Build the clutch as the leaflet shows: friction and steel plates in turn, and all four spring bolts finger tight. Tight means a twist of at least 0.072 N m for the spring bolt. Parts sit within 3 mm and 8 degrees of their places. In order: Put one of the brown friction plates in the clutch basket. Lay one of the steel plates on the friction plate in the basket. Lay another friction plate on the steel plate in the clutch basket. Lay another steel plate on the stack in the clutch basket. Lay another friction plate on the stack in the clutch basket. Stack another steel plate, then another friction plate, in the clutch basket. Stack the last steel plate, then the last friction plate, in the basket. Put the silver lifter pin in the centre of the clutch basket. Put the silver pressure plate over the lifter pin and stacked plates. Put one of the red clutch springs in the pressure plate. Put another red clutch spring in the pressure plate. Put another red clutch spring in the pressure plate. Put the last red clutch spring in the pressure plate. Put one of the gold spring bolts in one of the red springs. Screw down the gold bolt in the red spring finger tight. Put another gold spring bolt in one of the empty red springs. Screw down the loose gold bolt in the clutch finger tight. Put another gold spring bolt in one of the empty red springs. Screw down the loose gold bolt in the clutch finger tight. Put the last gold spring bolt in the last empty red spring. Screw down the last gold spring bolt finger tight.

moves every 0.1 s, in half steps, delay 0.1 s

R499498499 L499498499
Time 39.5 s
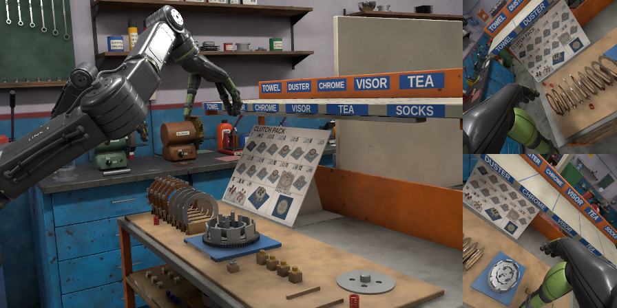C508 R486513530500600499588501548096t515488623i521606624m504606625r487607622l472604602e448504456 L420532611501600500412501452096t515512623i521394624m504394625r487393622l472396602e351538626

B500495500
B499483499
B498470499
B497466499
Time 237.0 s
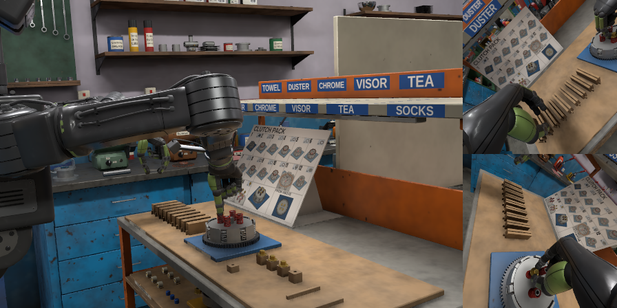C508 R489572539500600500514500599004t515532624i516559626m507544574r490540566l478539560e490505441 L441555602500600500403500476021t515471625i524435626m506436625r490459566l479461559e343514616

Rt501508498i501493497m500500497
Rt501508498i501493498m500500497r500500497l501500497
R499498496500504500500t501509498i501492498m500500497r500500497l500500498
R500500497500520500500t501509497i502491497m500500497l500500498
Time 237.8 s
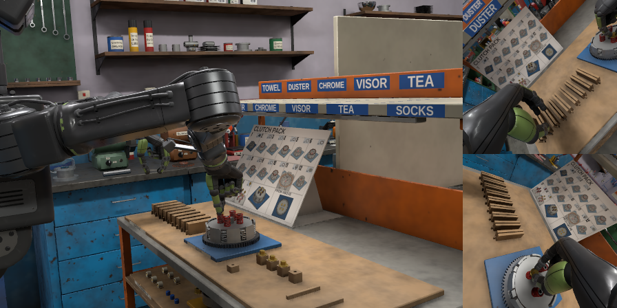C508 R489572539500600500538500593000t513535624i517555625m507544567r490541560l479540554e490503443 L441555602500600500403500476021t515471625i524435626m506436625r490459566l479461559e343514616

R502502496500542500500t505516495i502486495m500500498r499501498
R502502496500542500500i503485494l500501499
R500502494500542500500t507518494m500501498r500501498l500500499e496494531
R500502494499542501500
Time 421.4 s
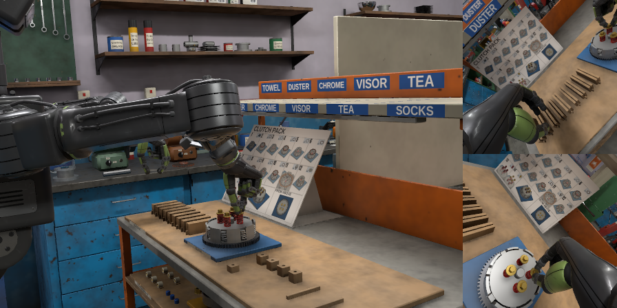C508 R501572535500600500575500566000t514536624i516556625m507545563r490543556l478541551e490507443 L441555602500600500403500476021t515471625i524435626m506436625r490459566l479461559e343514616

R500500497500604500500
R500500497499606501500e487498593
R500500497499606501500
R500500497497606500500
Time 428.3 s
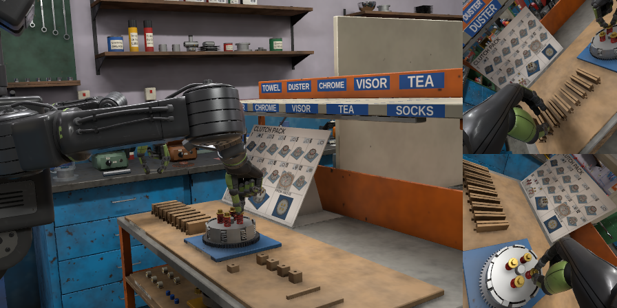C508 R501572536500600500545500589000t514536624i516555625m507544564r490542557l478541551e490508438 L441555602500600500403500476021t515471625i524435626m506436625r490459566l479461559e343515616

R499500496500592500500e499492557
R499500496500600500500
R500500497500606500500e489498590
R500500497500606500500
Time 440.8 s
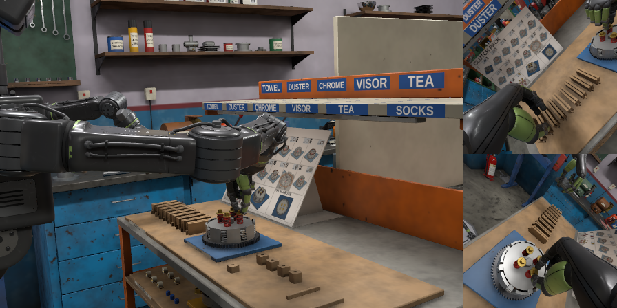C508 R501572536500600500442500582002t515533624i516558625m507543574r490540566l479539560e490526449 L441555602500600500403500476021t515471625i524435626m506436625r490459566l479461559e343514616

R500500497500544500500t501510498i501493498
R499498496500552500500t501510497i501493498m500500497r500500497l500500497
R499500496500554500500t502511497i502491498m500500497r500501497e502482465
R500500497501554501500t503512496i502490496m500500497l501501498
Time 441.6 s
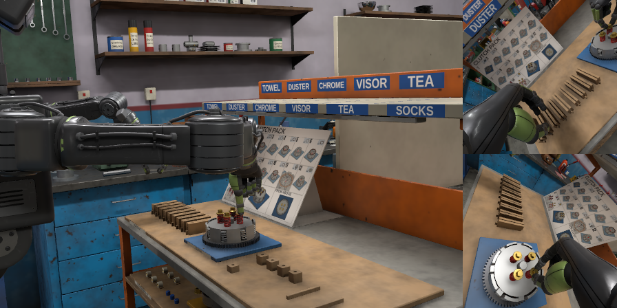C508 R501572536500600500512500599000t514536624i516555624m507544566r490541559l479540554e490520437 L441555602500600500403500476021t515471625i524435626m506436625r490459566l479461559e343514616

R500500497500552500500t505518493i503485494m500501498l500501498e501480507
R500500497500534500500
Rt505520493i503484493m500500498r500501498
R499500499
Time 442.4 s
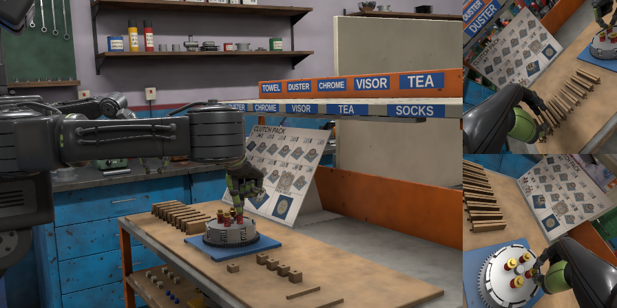C508 R502572536500600500546499589000t513537624i521555625m507545563r490543556l479542551e490516437 L441555602500600500403500476021t515471625i524435626m506436625r490459566l479461559e343514616

R496500498499538501500t507519493l500500499
R499500499500538500500
R499500499500524500500t509519493
hold
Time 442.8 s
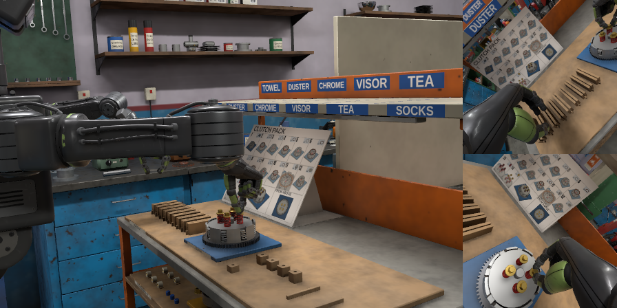C508 R501572535500600500566500575000t512537624i521555625m507545563r490543556l478542551e491517440 L441555602500600500403500476021t515471625i524435626m506436625r490459566l479461559e343514616

Rt510519492i498483492
hold
R499500499500502500500t510520492i502485494
R499500499500512500500
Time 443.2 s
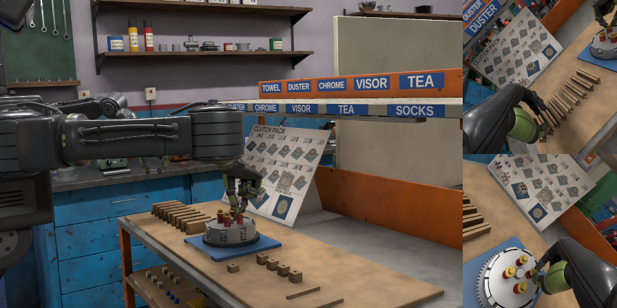C508 R501572535500600500567500574000t515536624i516555624m507545563r490543556l478542551e491517440 L441555602500600500403500476021t515471625i524435626m506436625r490459566l479461559e343514616

R499500499500520500500
R497500500500514500500
R497500500500506500500
hold
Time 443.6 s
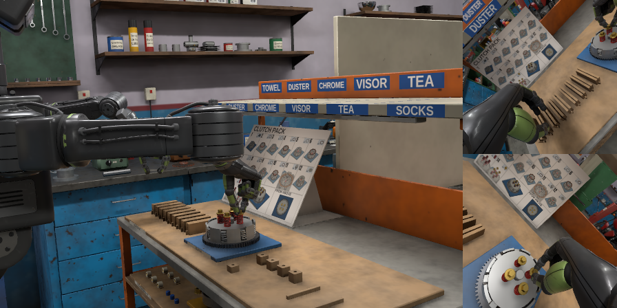C508 R502572535501600500574500567000t515536624i518555625m507545563r490543556l478542551e491517442 L441555602500600500403500476021t515471625i524435626m506436625r490459566l479461559e343514616

hold
R497500500501520501500
R497500500501538501500
R497500500500544500500e499498537
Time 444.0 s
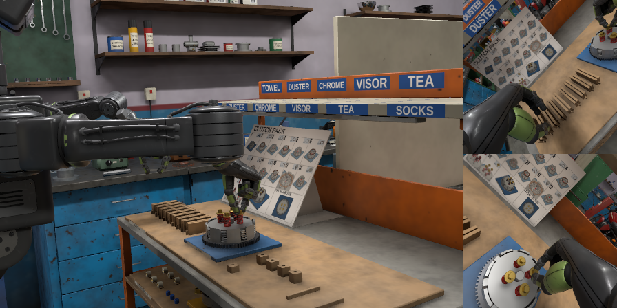C508 R501572535500600500581500559000t515536624i518555625m507545563r490543556l478542551e491517443 L441555602500600500403500476021t515471625i524435626m506436625r490459566l479461559e343514616

R497500500500542500500
R497500500500528500500
hold
hold
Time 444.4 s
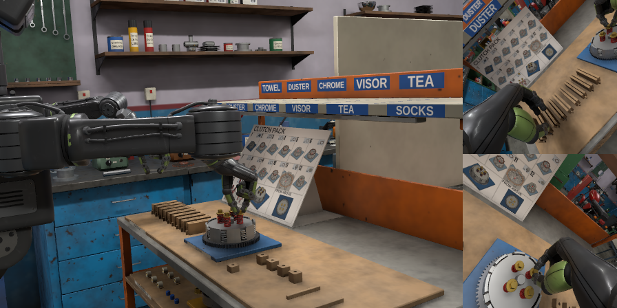C508 R501572535501600500593499538000t514536624i518555625m507545563r490543556l478542551e490517449 L441555602500600500403500476021t515471625i524435626m506436625r490459566l479461559e343514616

R499500499499514501500
R499500499499528501500
R499500499500532500500
R499500499500530500500e497500525
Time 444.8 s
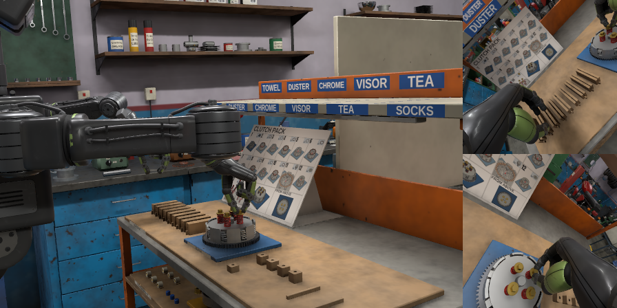C508 R501572535500600500597500522000t514536624i518555625m507545563r490543556l478542551e490517453 L441555602500600500403500476021t515471625i524435626m506436625r490459566l479461559e343514616

R499500499500518500500t511521492
hold
hold
R499500499501512501500
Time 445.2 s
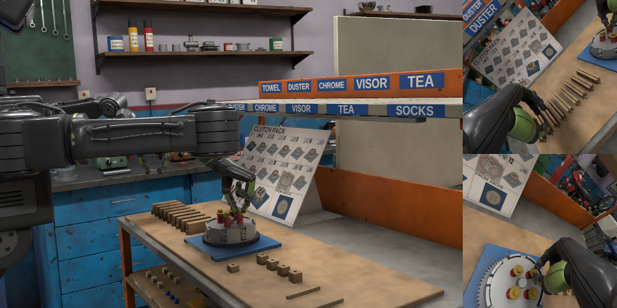C508 R501572535501600500599499515000t513536624i518555625m507545563r490543556l478542551e489517455 L441555602500600500403500476021t515471625i524435626m506436625r490459566l479461559e343514616

R499500499501522501500
R499500499499516501500
hold
hold
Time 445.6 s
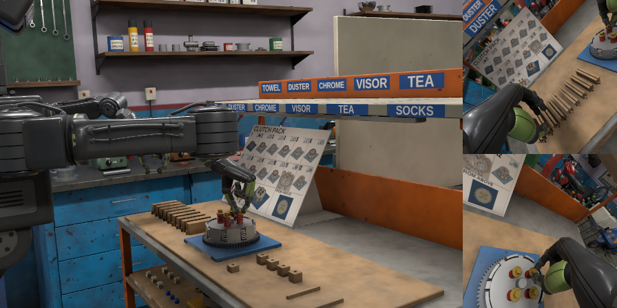C508 R501572534500600499600500504000t515537624i517555625m507545563r490543556l478542551e489517458 L441555602500600500403500476021t515471625i524435626m506436625r490459566l479461559e343514616

hold
Rt508515495i501489496
Rt503505499i500496499
Rt500499500i500501500
Rt500497500i500503500
Rt501496500i500504500
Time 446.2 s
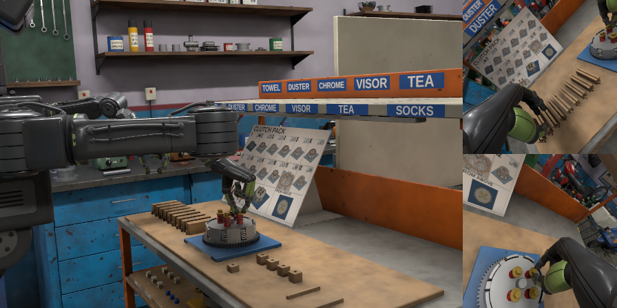C508 R501572535500600500600500504001t513534624i517557625m507545563r490543556l478542551e489517458 L441555602500600500403500476021t515471625i524435626m506436625r490459566l479461559e343514616

Ri500503500
Ri500502500
hold
hold
hold
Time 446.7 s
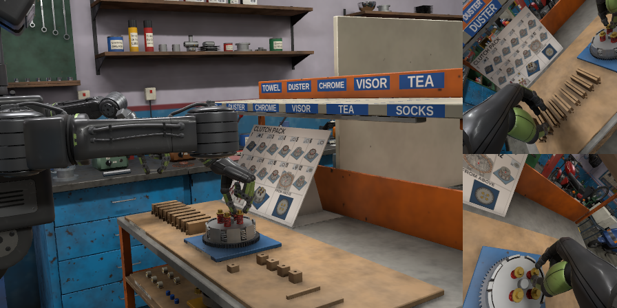C508 R501573535500600500600500504005t515532624i517560625m507545563r490543556l478542551e489517458 L441555602500600500403500476021t515471625i524435626m506436625r490459566l479461559e343514616

R500494497
R500478497
R499466499501492499500m500499503r500499502l500499501
R492474500500474500500t500499500i499502500m500499506r500498504l501498505e503480480
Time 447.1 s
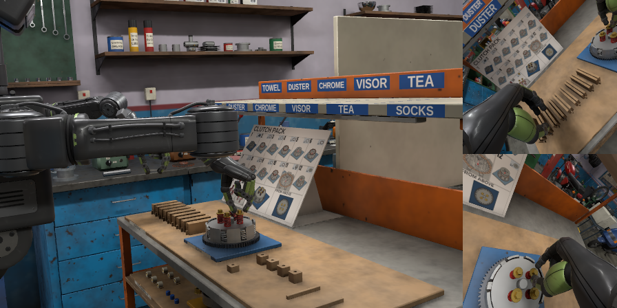C508 R501571535500600500600500504005t515532624i517560625m507545563r490543556l478542551e489517458 L441555602500600500403500476021t515471625i524435626m506436625r490459566l479461559e343514616

R484488501500454500500m500499507r500499503l500499504
R483496502500442500500m499500506r500499506l500499503
R482498504501438501500i499501500m499500505l500499504
R480498502501436501500m500500502r500499505l501499504
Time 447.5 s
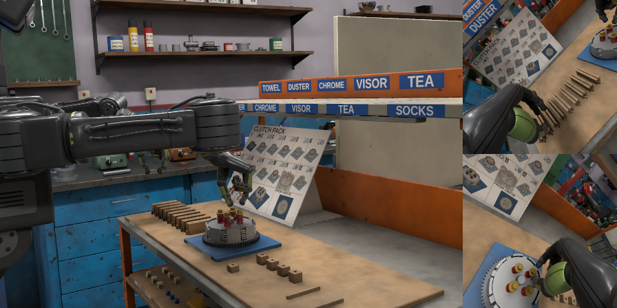C508 R499567536500600499594500535007t515531624i516562625m507543570r490541561l478540555e490514451 L441555602500600500403500476021t515471625i524435626m506436625r490459566l479461559e343515616

R480498502500434500500m500500502r500500502l501500503e502498456
R480496505500434500500r500500502e501496466
R480496505501436501500l500500501e501504469
R480498502501434501500e501506475 Le499494499
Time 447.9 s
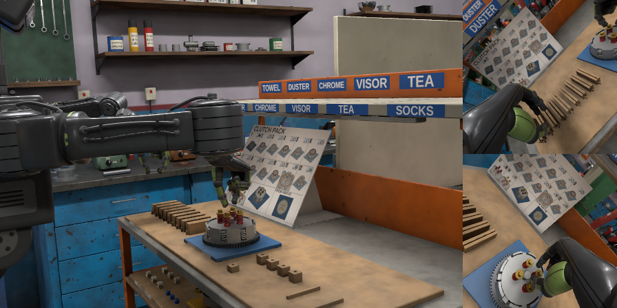C508 R494567538500600499566500576007t515531624i515563625m506543573r490540565l479539559e491514443 L441555602500600500403500476021t515471625i524435626m506436625r490459566l479461559e343514616

R483498502501434499500e500502483 Le500500500
R483498502500440500500
R484496504501448501500
R489508500501466501500
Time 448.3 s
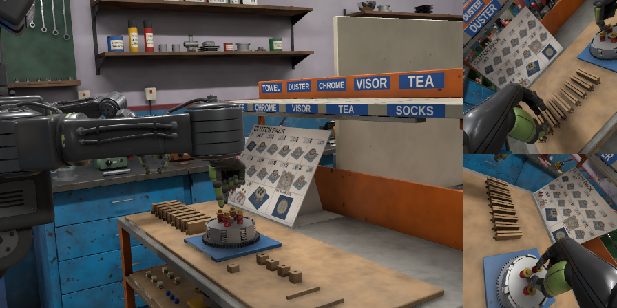C508 R490567539500600500518500598007t515531624i515563625m506543574r490540566l478539560e491516439 L441555602500600500403500476021t515471625i524435626m506436625r490459566l479461559e343514616

R494516497500482500500
R497520497
R497520497
R499512496
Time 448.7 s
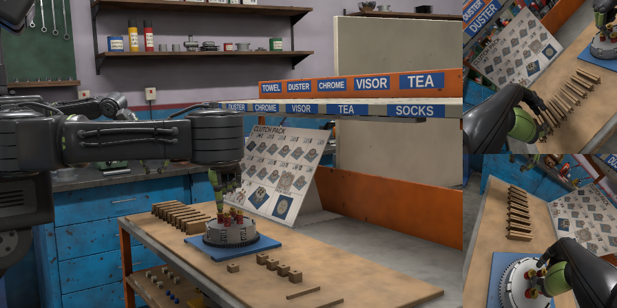C508 R489571539500600500506500600007t515531624i515563625m506543574r490540566l478539560e491519439 L441555602500600500403500476021t515471625i524435626m506436625r490459566l479461559e343514616

hold
hold
R499498499
hold
R499500499500504500500
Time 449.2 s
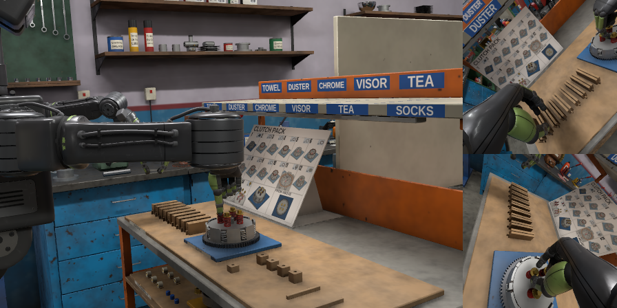C508 R489572539500600500506500600007t515531624i515563625m506543574r490540566l478539560e491519439 L441555602500600500403500476021t515471625i524435626m506436625r490459566l479461559e343514616

R499500499501510499500
R499498499501508499500
hold
R500498497
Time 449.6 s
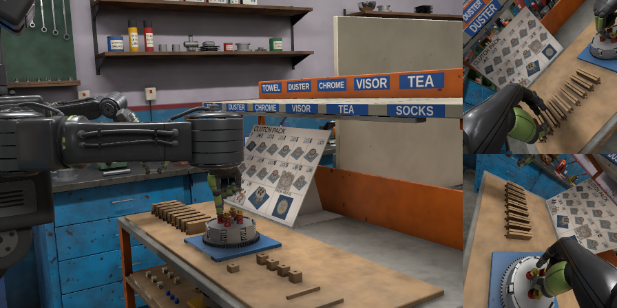C508 R489572539500600500511500599007t515531624i515563625m506543574r490540566l478539560e491519439 L441555602500600500403500476021t515471625i524435626m506436625r490459566l479461559e343514616

hold
hold
hold
R499498496
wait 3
Rt500504500i500497500
hold
Rt500504500i500497500
Rt500504500i500496500
Rt500505500
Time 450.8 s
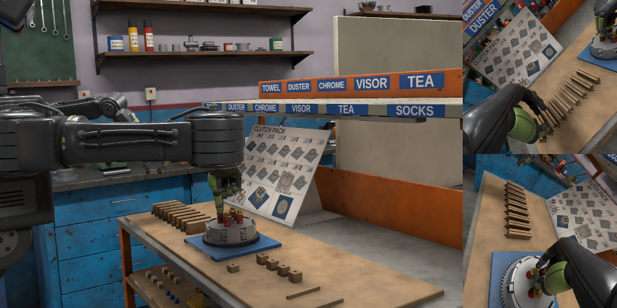C508 R489572539500600500511500599003t515534624i516560625m506543574r490540566l478539560e491519439 L441555602500600500403500476021t515471625i524435626m506436625r490459566l479461559e343514616

Rt500501500i500496500
R500500497t500500499i500495500
Rt500505498i500497499
R500500497500510500500t501514496i501491496m500500498r500500498l500501498
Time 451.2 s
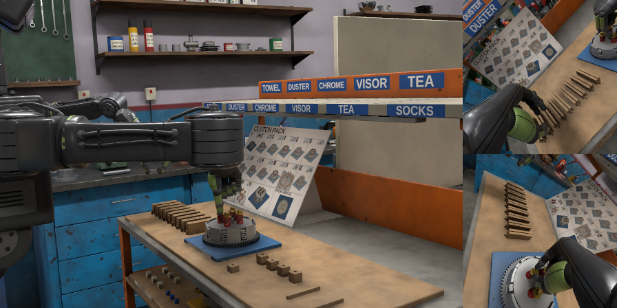C508 R489572539500600500511500599001t515534625i516557626m506543574r490540566l478539560e491519439 L441555602500600500403500476021t515471625i524435626m506436625r490459566l479461559e343514616

R499500496500526500500t502521493i503485493m500500497r500500497l501500497
R499500496500536500500t503522492i503482492m500500497r500500497l501501497
R500500497500540500500m500500497r500500497l501501497
R500500497500532500500m500500497r500500497e501490510
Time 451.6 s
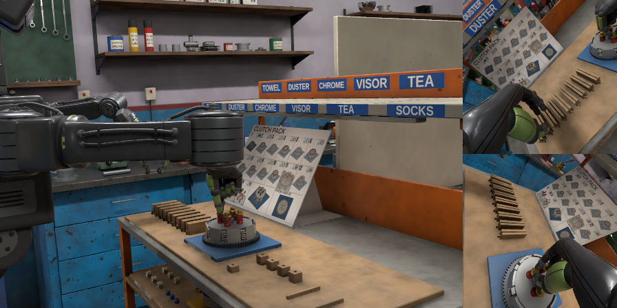C508 R489572539500600500534500594000t512537624i516556625m506543570r490540563l479540556e491518440 L441555602500600500403500476021t515471625i524435626m506436625r490459566l479461559e343514616

Rt506520493m500500497r500500497l500500498
hold
Rt507521493i503483493m500500497r500501497l500500498
hold
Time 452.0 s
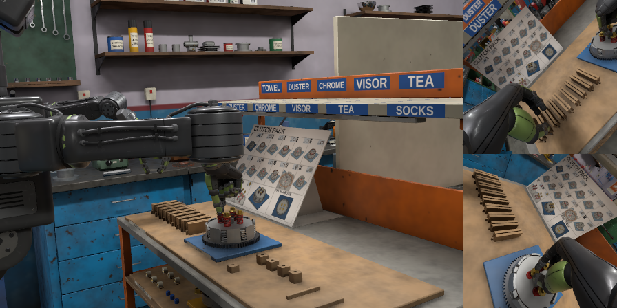C508 R489572539500600500540500592000t512537624i516556625m506544568r490540560l479540554e491517440 L441555602500600500403500476021t515471625i524435626m506436625r490459566l479461559e343514616

Rt504511497i502491497m500500499r500500499
Rt500500499i500499500m500500502r500499502l500500501
R500500497t500498500i500502500
Rt500496500i499504500
Rt501491500i499508500m500500502r500500502l500500502
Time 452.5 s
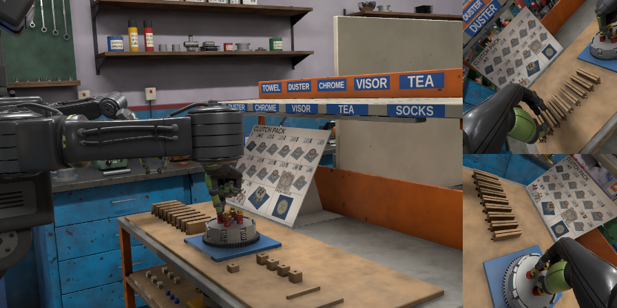C508 R489572539500600500540500592001t512535624i516558625m506544568r490540560l478540554e491517441 L441555602500600500403500476021t515471625i524435626m506436625r490459566l479461559e343514616

Rt503491500i499510500m500500502
Ri499507500m500500502r500500502
Rt502499500i500502500m500500502r500500502l500500502
Ri500499500m500500502r500500502
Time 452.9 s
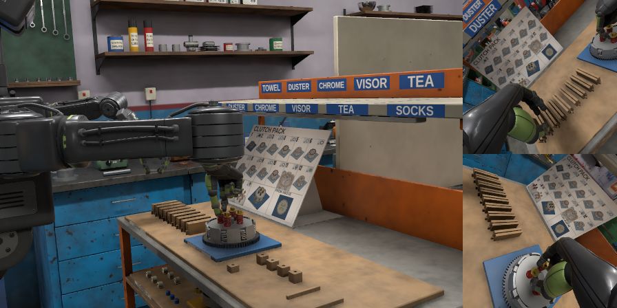C508 R489573539500600500540500592014t514526624i515567625m506544570r490540562l478540555e491517440 L441555602500600500403500476021t515471625i524435626m506436625r490459566l479461559e343514616

Rm500500502r500500502l500500502
R499486499m500500502r500500502l500500502
R497470497m500500502r500500502
R499462490m500500502l501499502
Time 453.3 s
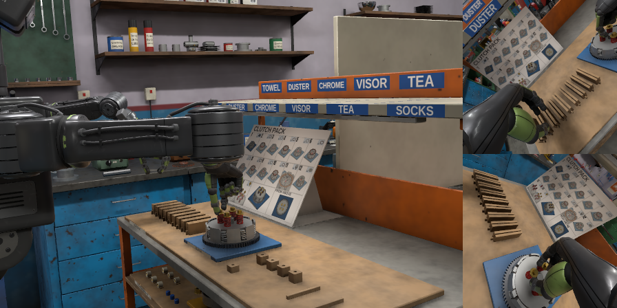C508 R489570539500600500540500592013t515527624i515567625m507543573r490540565l478540559e491516440 L441555602500600500403500476021t515471625i524435626m506436625r490459566l479461559e343514616

R503462477l501499501
R508466456
R516472432
R520476414
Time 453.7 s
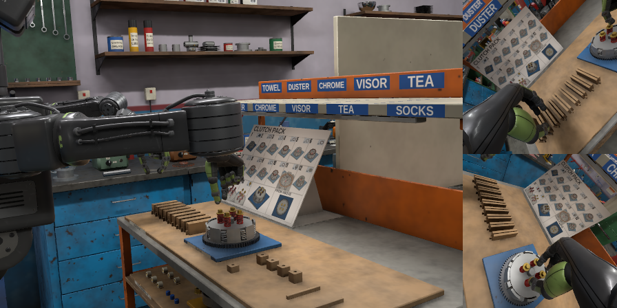C508 R490563533500600500540500592013t515527624i515567625m507543574r490540566l479539560e490513435 L441555602500600500403500476021t515471625i524435626m506436625r490459566l479461559e343514616

R519478407
R519476407e475490416
R521476409
R521476409
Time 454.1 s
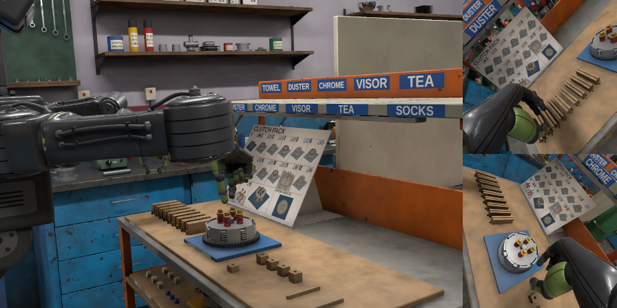C508 R496558510500600501540499592013t515527624i515566625m507543574r490540566l479539560e484511411 L441554602500600500403500476021t515471625i524435626m506436625r490459566l479461559e343514616

R519478410
R516480421
R513484441
R508490462
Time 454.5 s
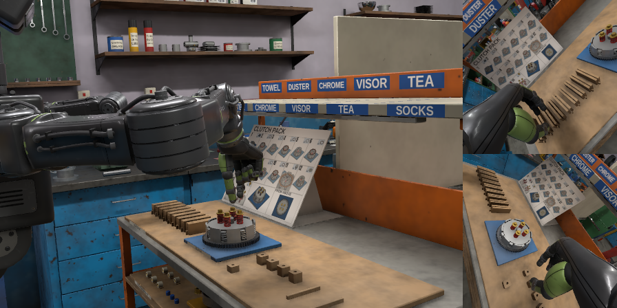C508 R500554493500600501540499592013t515527624i515566625m507543574r490540566l479539560e476512396 L441555602500600500403500476021t515471625i524435626m506436625r490459566l479461559e343514616

R503494483
hold
hold
hold
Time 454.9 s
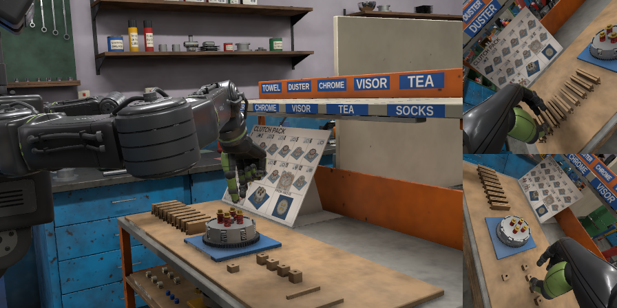C508 R500553491500600500540500592013t515527624i515566625m507543574r490540566l479539560e475512395 L441555602500600500403500476021t515471625i524435626m506436625r490459566l479461559e343514616

hold
R497498500
hold
hold
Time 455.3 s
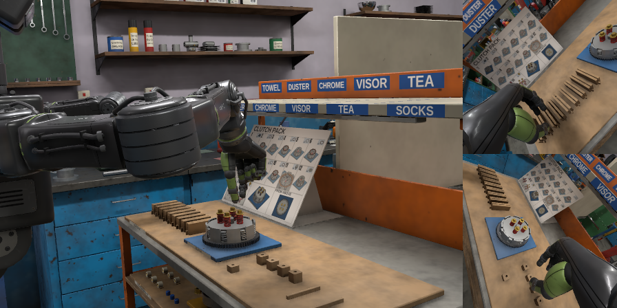C508 R500553492500600500540500592013t515527624i515566625m507543574r490540566l479539560e475512395 L441555602500600500403500476021t515471625i524435626m506436625r490459566l479461559e343514616

hold
hold
hold
hold
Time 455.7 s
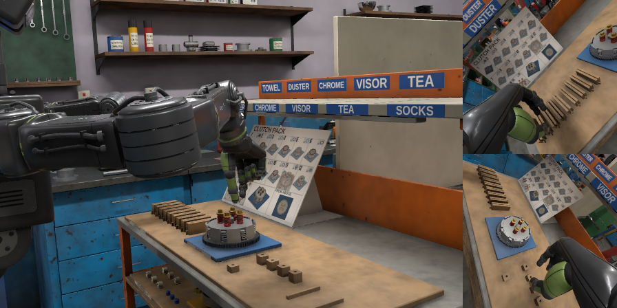C508 R500553492500600500540500592013t515527624i515566625m507543574r490540566l479539560e475512395 L441555602500600500403500476021t515471625i524435626m506436625r490459566l479461559e343514616

done
